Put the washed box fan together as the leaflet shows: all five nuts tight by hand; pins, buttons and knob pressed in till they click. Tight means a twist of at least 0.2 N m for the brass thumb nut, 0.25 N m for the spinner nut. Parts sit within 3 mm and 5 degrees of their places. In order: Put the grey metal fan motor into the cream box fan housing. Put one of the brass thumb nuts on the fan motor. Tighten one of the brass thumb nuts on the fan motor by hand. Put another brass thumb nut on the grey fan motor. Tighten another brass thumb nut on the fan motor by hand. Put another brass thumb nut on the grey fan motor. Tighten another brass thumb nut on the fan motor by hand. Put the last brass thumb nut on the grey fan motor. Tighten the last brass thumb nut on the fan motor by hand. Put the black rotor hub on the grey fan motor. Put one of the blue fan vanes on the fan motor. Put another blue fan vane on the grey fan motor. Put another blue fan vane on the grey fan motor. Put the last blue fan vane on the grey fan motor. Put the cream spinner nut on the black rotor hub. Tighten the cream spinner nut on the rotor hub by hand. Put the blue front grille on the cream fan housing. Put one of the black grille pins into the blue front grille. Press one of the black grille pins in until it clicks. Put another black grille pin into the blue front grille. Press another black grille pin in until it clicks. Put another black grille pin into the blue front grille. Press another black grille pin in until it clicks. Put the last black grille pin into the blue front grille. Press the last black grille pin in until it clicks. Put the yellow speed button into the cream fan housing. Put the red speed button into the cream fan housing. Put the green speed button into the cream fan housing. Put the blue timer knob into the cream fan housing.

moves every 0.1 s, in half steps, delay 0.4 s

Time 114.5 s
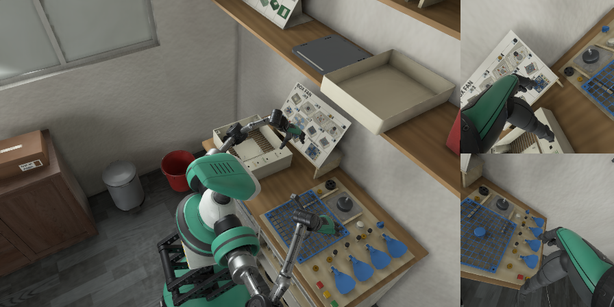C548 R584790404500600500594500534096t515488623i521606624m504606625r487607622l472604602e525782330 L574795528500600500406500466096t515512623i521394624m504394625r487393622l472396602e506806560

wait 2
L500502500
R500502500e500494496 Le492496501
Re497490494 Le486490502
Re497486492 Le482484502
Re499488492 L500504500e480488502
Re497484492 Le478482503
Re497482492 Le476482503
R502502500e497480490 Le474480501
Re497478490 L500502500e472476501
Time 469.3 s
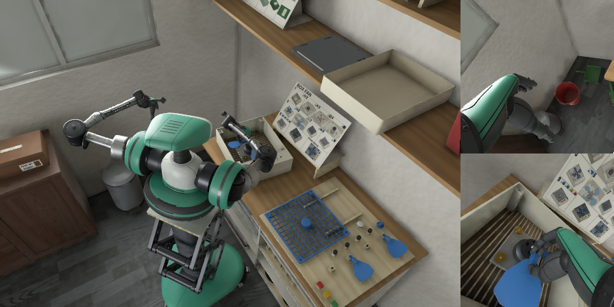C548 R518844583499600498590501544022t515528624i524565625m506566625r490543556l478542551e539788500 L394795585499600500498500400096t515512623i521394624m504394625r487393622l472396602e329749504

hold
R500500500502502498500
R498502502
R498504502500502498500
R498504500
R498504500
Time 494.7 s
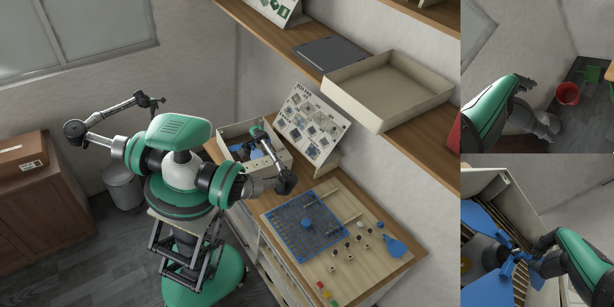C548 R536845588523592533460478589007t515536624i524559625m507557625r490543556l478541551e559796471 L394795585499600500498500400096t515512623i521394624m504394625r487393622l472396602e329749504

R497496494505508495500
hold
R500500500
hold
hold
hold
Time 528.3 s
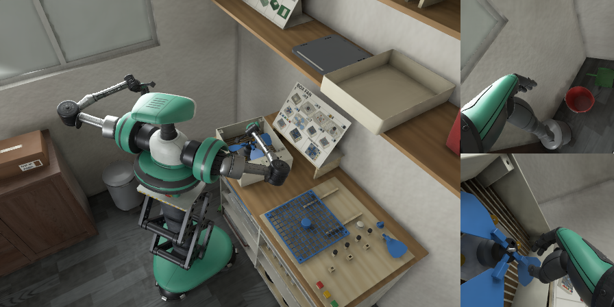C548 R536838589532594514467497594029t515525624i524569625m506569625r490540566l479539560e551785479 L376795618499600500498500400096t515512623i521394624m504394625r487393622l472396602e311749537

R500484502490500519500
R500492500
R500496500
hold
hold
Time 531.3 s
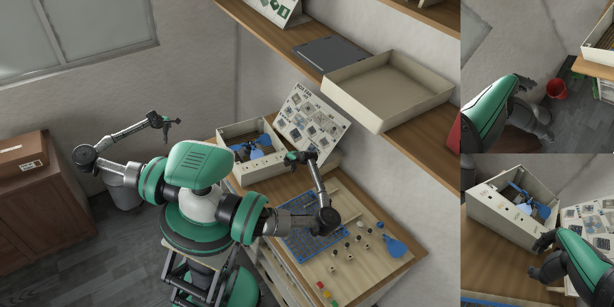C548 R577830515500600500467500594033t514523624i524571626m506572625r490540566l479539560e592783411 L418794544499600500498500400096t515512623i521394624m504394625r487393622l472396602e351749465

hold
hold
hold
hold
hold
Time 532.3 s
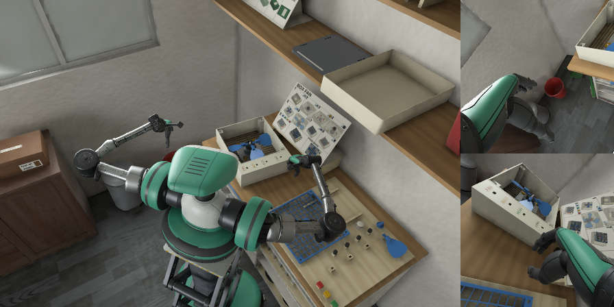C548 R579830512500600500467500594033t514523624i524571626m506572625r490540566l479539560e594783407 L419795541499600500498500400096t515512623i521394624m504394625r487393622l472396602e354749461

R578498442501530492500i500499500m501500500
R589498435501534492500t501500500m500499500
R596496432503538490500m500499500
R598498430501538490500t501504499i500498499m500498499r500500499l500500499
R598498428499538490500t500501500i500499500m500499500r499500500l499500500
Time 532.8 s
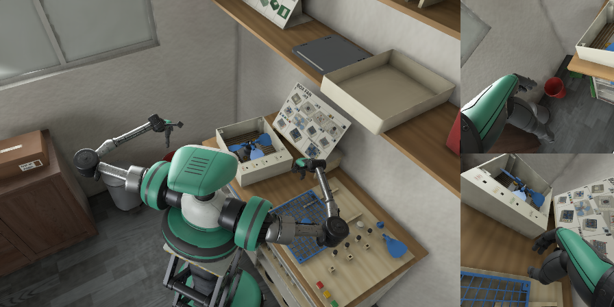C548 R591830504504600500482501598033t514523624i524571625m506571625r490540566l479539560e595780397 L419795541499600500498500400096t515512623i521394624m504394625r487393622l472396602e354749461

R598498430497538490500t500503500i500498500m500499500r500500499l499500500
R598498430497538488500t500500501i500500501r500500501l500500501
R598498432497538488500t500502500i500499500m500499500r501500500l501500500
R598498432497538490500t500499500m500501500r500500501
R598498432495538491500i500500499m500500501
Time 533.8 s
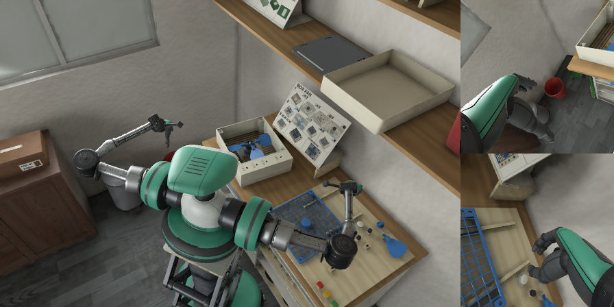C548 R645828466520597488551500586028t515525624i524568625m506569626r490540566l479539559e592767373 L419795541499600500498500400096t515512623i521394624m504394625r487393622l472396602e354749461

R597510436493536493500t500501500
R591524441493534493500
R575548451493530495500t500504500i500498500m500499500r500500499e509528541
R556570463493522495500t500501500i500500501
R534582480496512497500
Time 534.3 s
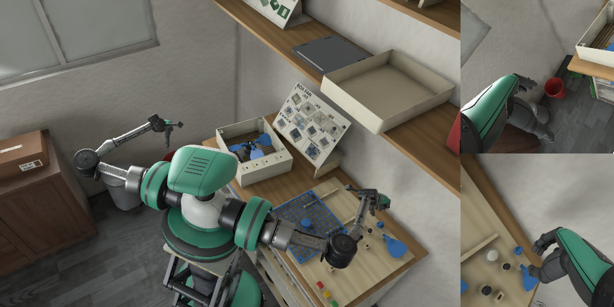C548 R672829447520595475577500564026t515525624i524567625m506567625r490540566l479539559e593769377 L419795541499600500498500400096t515512623i521394624m504394625r487393622l472396602e354749461

R515588490498506498500i500501500
R504572498t500499500
R500550502
R498526502
hold
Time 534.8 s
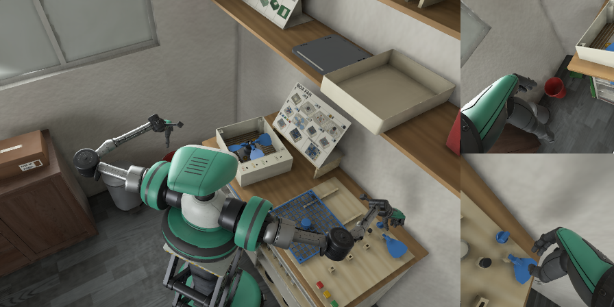C548 R685848437517593467587501548024t515527624i524567626m506566625r490540566l479539559e594778387 L419795541499600500498500400096t515512623i521394624m504394625r487393622l472396602e354749461

hold
hold
R507514493502498502500
R512530486504498502500
R510536485504500502500
R507532489
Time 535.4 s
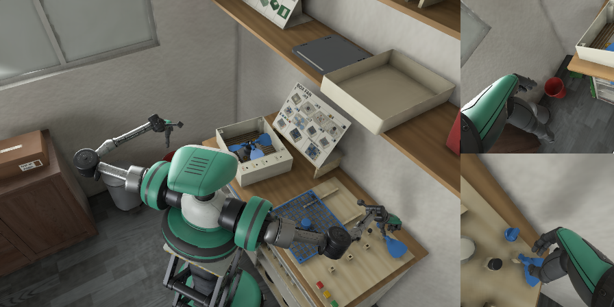C548 R685853438518593467587500549025t515527624i524567625m506566625r490540566l479539559e594781389 L419795541499600500498500400096t515512623i521394624m504394625r487393622l472396602e354749461

R503518494
hold
hold
hold
Rt500502500i500497500m500497500
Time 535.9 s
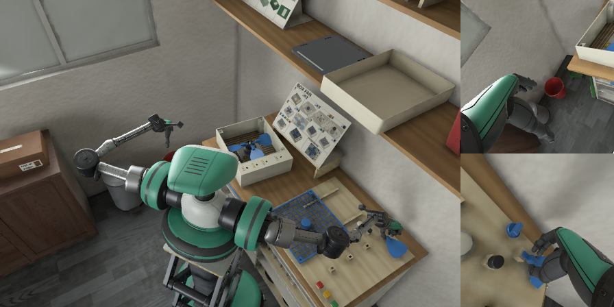C548 R687861435517594470587500549025t515527624i524567625m506566625r490540566l479539559e594784392 L419795541499600500498500400096t515512623i521394624m504394625r487393622l472396602e354749461

Ri500498500m500499500
R502500498t501511498i499494499m500495499r500500499l500500499
Rt500501500i500499500m500499500r500500501l500500501
Rt501507498i500495499m500496499r500500499l500500499
Rt500506499i500495499m500496499r500500497l501500497
Rt500499501i500499500m500498500r500500501l500500501
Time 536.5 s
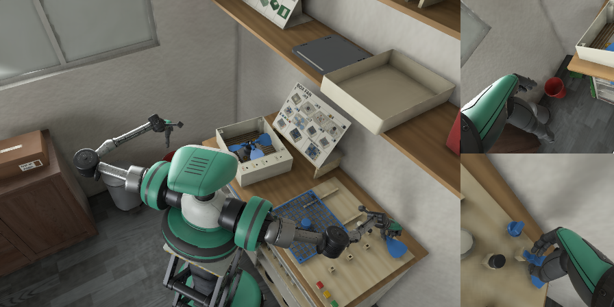C548 R687860435517594470587500549018t515531624i523564625m506564625r490540565l479539559e594784392 L419795541499600500498500400096t515512623i521394624m504394625r487393622l472396602e354749461

Rt500498500r500500502l500500502
Rt501509497i499495498m500496498r500501500l500501500
Rt502519493i498490497m499491496r500500497l501500497
Rt502521492i498489496m499490495r500500497l501500497
Rm499490496r500500497l501500498
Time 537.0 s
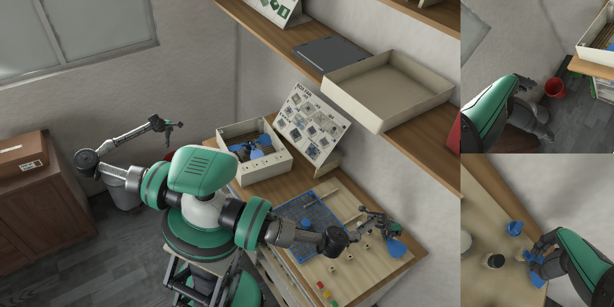C548 R688861435517594470587500549013t515533624i524561625m506561625r490540566l479539559e594784392 L419795541499600500498500400096t515512623i521394624m504394625r487393622l472396602e354749461

Ri499489496r500500497l500500498
Rr500500497l500500498
Rr500500497l500500498
hold
Rr500501497l500501498
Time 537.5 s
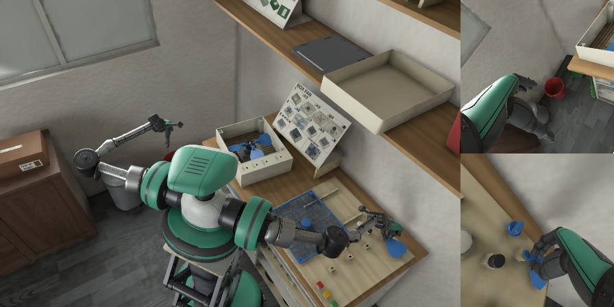C548 R687861435517594470587500549008t516536623i523560625m506559624r490540562l479539556e594784392 L419795541499600500498500400096t515512623i521394624m504394625r487393622l472396602e354749461

R500494500
R500476500
R500452500r499501499l500501499
R498422500
R498398500500498500500
R491388505500492500500r500502499l500501499
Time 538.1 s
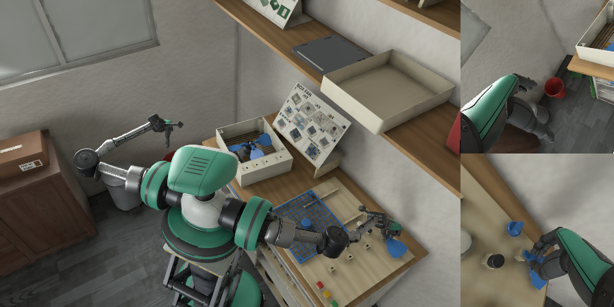C548 R688857435517594470587500549008t516536623i524559625m506559624r490541557l479541552e594784391 L419795541499600500498500400096t515512623i521394624m504394625r487393622l472396602e354749461

R478392517500482500500
R450412536500460500500
R422440556500440500500
R406470568500426500500
R398490575500420502500
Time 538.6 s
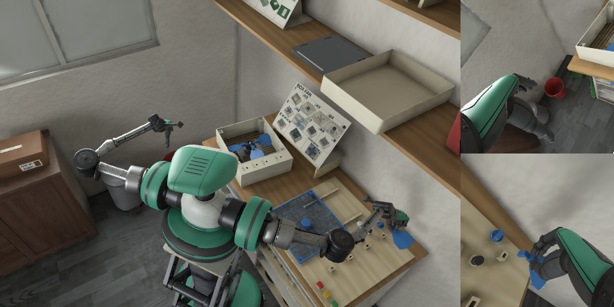C548 R685834436520594471584499555008t516536623i524559625m506559624r490543556l478542551e594773381 L419795541499600500498500400096t515512623i521394624m504394625r487393622l472396602e354749461

R397500577500416502500
R397500577500416502500
R399500577500416500500
R399500579502416502500
R399498579502416502500
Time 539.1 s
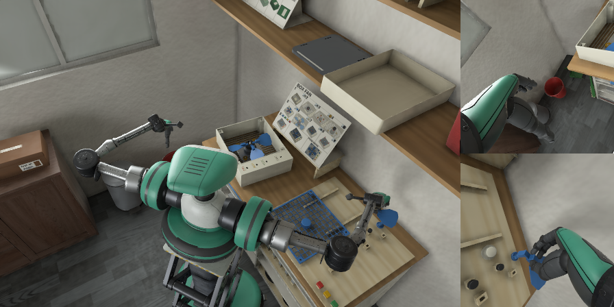C548 R659826456534593491525500597008t516536623i524559625m506559624r490543556l478542551e591764370 L419795541499600500498500400096t515512623i521394624m504394625r487393622l472396602e354749461

R399498579502416502500
R401500577502416502500e517536554
R401500579502416502500e517538571
R403498580500416500500
R403500578500418500500
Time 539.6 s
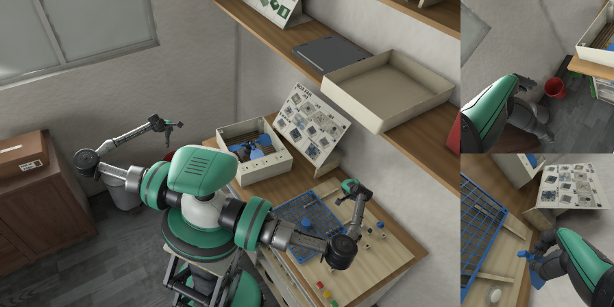C548 R632826477531594517451500587008t516536623i524559625m506559624r490543556l478542551e593768375 L419795541499600500498500400096t515512623i521394624m504394625r487393622l472396602e354749461

R410500573500424500500
R419500564500432500500
R438500550500448500500t501520492i498489496
R458498533500466500500
R480498517500484500500
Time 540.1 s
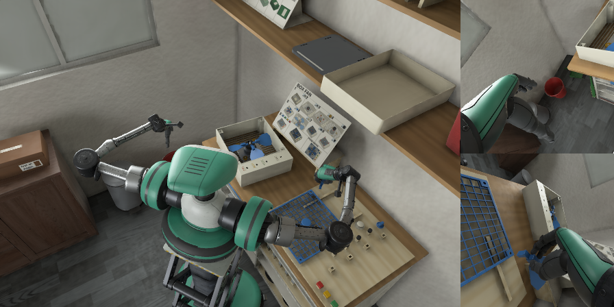C548 R608826496513594533407500537008t516536623i524559625m506559624r490543556l478542551e595779398 L419795541499600500498500400096t515512623i521394624m504394625r487393622l472396602e354749461

hold
R500500500500500500500e502492500
hold
hold
B500500501
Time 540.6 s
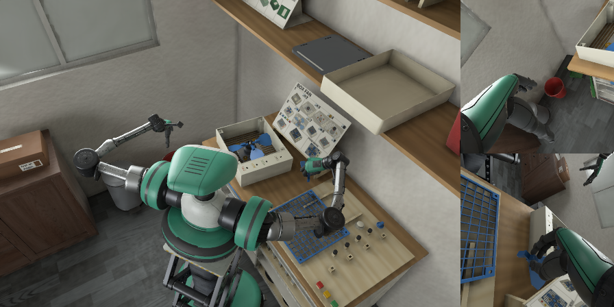C548 R598826504503594535400500510008t515536623i523559625m506559624r490543556l478542551e593782412 L419795541499600500498500400096t515512623i521394624m504394625r487393622l472396602e354749461

B504504507
R500498498 B511510519
B519518532
B526525543
B532531553
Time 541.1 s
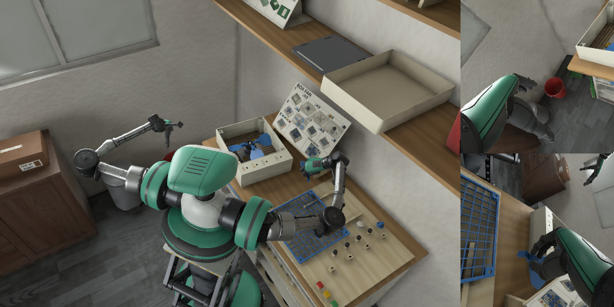C548 R597826506503594535400500509008t515536623i523559625m506559624r490543556l478542551e593781413 L418794541499600500499500400096t515512623i521394624m504394625r487393622l472396602e353749461

B535534561
B537536565
B537537565
B535536562
B532533557
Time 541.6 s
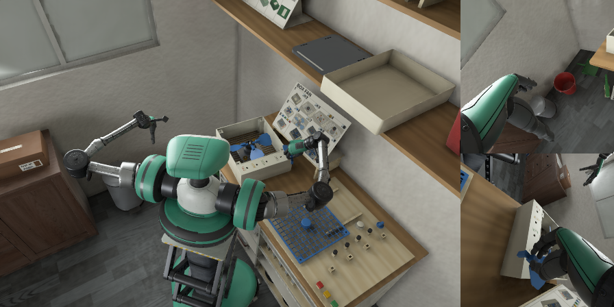C548 R569826550496594535401500490008t515536623i523559625m506559624r490543556l478542551e585781453 L386795551499600499518499402096t515512623i521394624m504394625r487393622l472396602e340749459

B529528549
B523521538
B515513525
B506506511
hold
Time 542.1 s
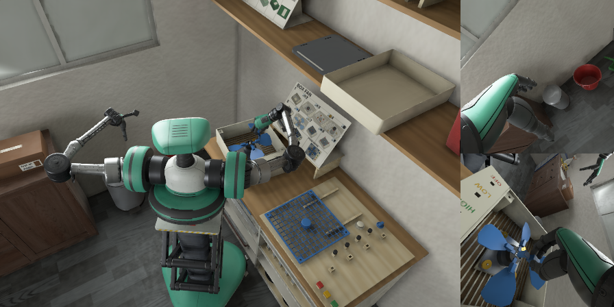C548 R529826591490594533405500469008t515536623i523559625m506559624r490543556l478542551e565781501 L350795553500600499538499408096t515512623i521394624m504394625r487393622l472396602e324749453

hold
hold
hold
hold
hold
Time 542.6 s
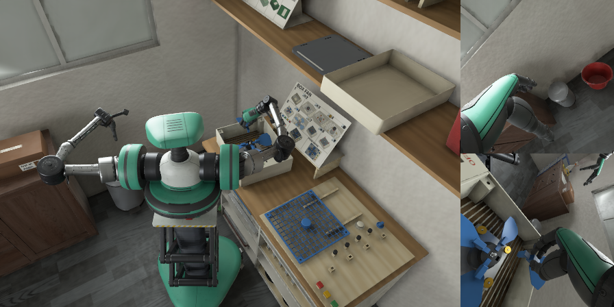C548 R523825595488594533406500466008t515536623i523559625m506559624r490543556l478542551e559781510 L346794551500600500541500409096t515512623i521394624m504394625r487393622l472396602e321749451

hold
R506494497500498500500
R508496499
R506524501500498500500
R502556502
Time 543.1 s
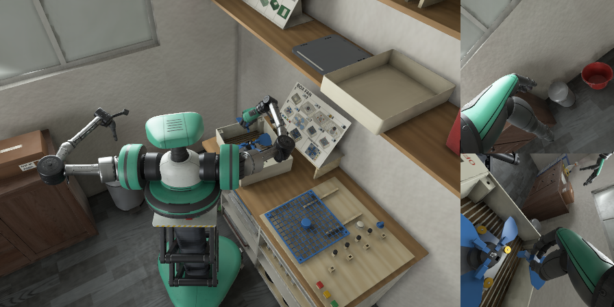C548 R523826595488594533406500466008t515536623i523559625m506559624r490543556l478542551e559781510 L346795552500600499541500409096t515512623i521394624m504394625r487393622l472396602e321749451

R500572500
R500570500
R500556500
R500538500
R498518500
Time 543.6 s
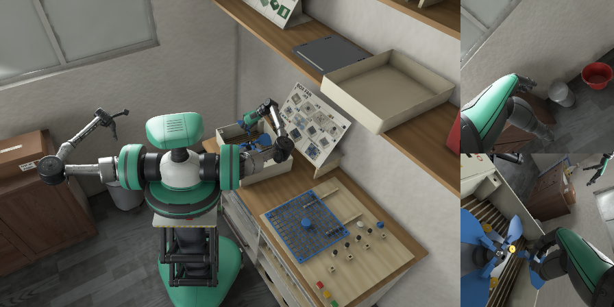C548 R524837595488594532406500465008t515536623i523559625m506559624r490543556l478542551e558784510 L346795552500600499541500409096t515512623i521394624m504394625r487393622l472396602e321749451

R500506498
hold
hold
R502500502502502504500
R506502503505502507500
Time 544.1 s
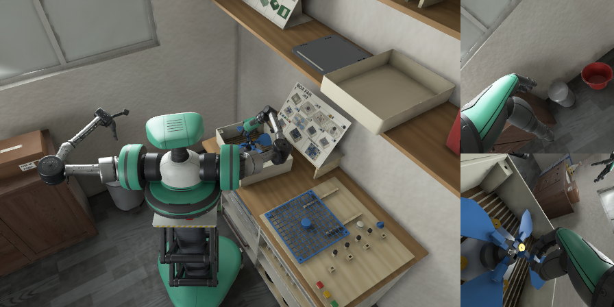C548 R524844595488594532406500465008t515536623i523559625m506559624r490543556l478542551e557787510 L346795552500600499541500409096t515512623i521394624m504394625r487393622l472396602e321749451

R508504503505502509500
R508504501505502507500
R504504502
R500500500502500502500
hold
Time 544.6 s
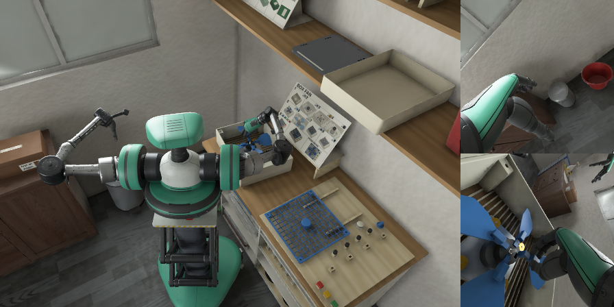C548 R525844595484592535406497466008t515536623i523559625m506559624r490543556l478542551e557788509 L346795552500600499541500409096t515512623i521394624m504394625r487393622l472396602e321749451

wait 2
R502500500
hold
R500502500498498502500
R498504500
R500504502
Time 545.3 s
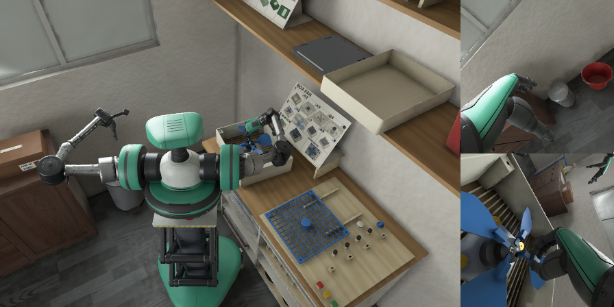C548 R526845596483591537406496466008t515536623i523559625m506559624r490543556l478542551e557789509 L346795552500600499541500409096t515512623i521394624m504394625r487393622l472396602e321749451

R500504500
R500504500
R500504500
R500504500
R500504500
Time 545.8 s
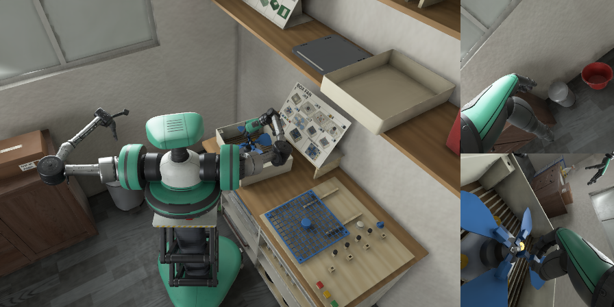C548 R526846596481592536406494465008t515536623i523559625m506559624r490543556l478542551e556789509 L346795552500600499541500409096t515512623i521394624m504394625r487393622l472396602e321749451

R500506500
R502506498
R502508498
R500508500
R500510500
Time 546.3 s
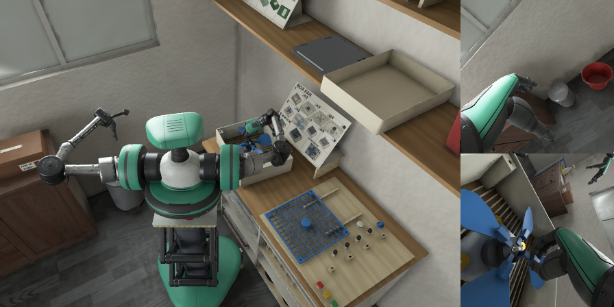C548 R526847596481592536406495465008t515536623i523559625m506559624r490543556l478542551e556790510 L346795552500600499541500409096t515512623i521394624m504394625r487393622l472396602e321749451

R500508500
R500508500t502519493i498488496
R500508500
R500506498
R500504500e502494498
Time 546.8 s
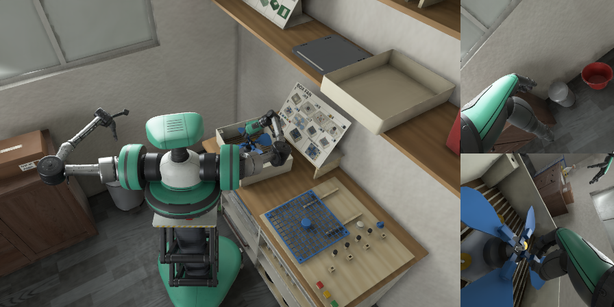C548 R526850596481592536406494466008t515536623i523559625m506559624r490543556l478542551e555790510 L346795552500600499541500409096t515512623i521394624m504394625r487393622l472396602e321749451

R500502500
hold
hold
Rt501510497i499494498m500495498
Rt501500500i500500501m500499500
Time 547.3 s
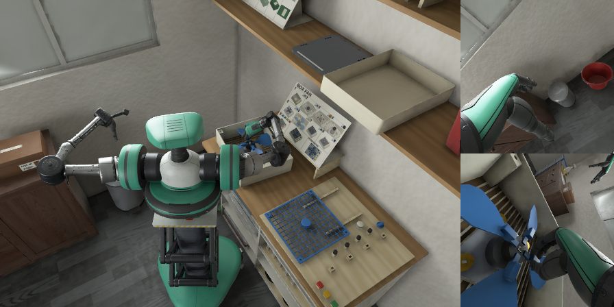C548 R526851596482591536406495466008t515536623i523559625m506559624r490543556l478542551e555790510 L346795552500600499541500409096t515512623i521394624m504394625r487393622l472396602e321749451

Rt500499500i500501500m500501500
Rt500499500i500501500m500502500
Rt500499499i500502499m500502499
Rt500498500i500503500m500503500
Rt500495500i500505500m500504500r500498503l500498503
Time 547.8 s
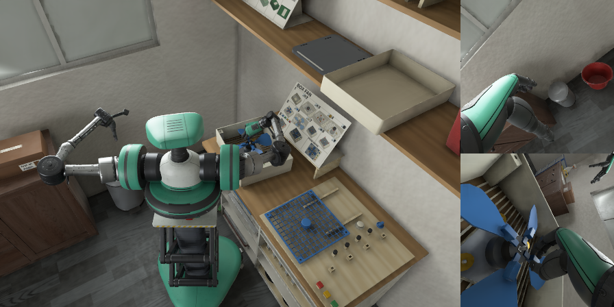C548 R526851596482592536406495466012t515534623i523561625m506561625r490543556l478542551e555790510 L346795552500600499541500409096t515512623i521394624m504394625r487393622l472396602e321749451

Rt500495501m500504501r500499503l500499503
Rt500496501r500498506l500499503
Rr500499504l501498504
hold
Rr500500502l501499503
R500486500r500500502
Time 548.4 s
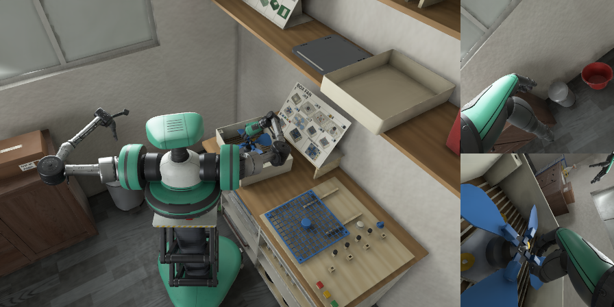C548 R526851596482592536406495465022t515529624i523566625m506566625r490542559l478541553e555790510 L346795552500600499541500409096t515512623i521394624m504394625r487393622l472396602e321749451

R500464500500502500500r500500502l500500502
R500444500492510497500t500496500i500504500m501504500r500500502
R498430502475526491500
R497430504462538486500t500495500i500505500m500505500
R497436504456546487500t500495500i500505500m500505500r500499501l501500501
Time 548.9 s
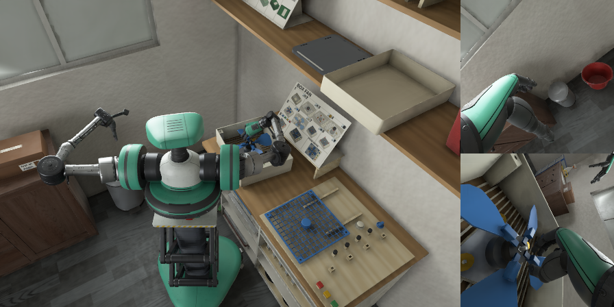C548 R526848596482592536406495466024t515527624i523566625m506566625r490541564l479539558e556789509 L346795552500600499541500409096t515512623i521394624m504394625r487393622l472396602e321749451

R497448504459542491500t500496500i500504500m500505500
R498462504469532496500t500496500i500504500m500504500
R500478504482520498500
R500492502492508499500
R500498498
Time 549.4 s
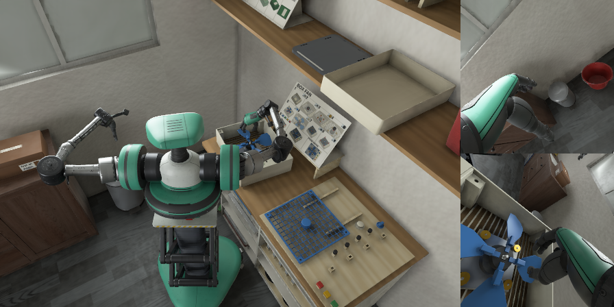C548 R526833596498599512400498496037t515521624i523573625m506573625r490540566l479539560e556782513 L346795552500600499541500409096t515512623i521394624m504394625r487393622l472396602e321749451

R500498498500500500500
hold
R500500500e502488504
Re506474501
Re506468503
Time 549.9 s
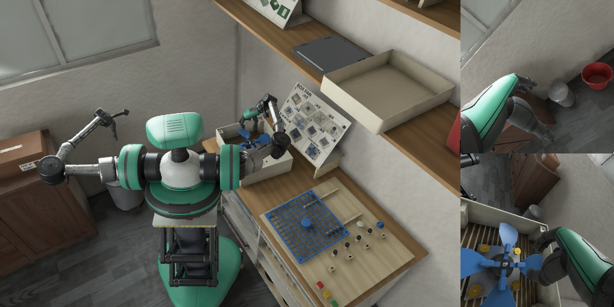C548 R526829596500600500400500509043t515518624i523576625m506576625r490540566l479539560e555780515 L346795552500600499541500409096t515512623i521394624m504394625r487393622l472396602e321749451

Re506466499
R500500500e503466506
R498500500e501468506
Re500470502
Re499468506
